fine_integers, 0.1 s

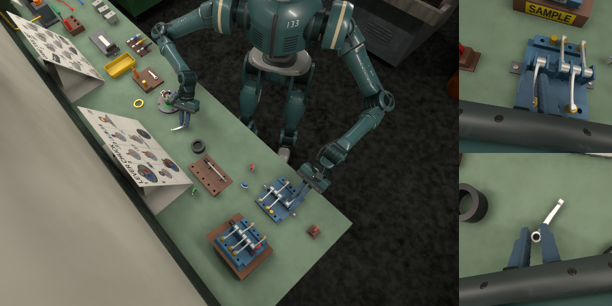R 448 -303 27, 54 -4 -84, -8 -100 0, 15. L 634 236 57, 66 -38 -64, -50 -87 0, 8. Base. Camera 977 170 1062, -39 -20 -90, -32 94 -7
44773,-30336,2703,29896,-1270,8840,1524,63446,23633,5687,25754,-6856,12002,786,0,0,0

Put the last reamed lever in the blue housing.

44912,-29510,6396,30017,-1216,9061,8,63173,22406,9197,25661,-6421,11606,1586,9,8,0
